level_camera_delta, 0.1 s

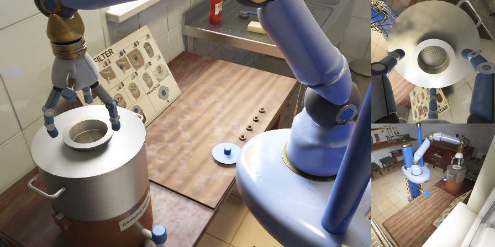R -213 450 595, 0 100 0, -93 0 37, 125, tips 0 -70 147, 61 35 147, -61 35 147. Base. Camera 805, -1 62 79, 100 1 0

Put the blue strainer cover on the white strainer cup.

R518498512500505500480t500511500i489494500m510494500 B500500500
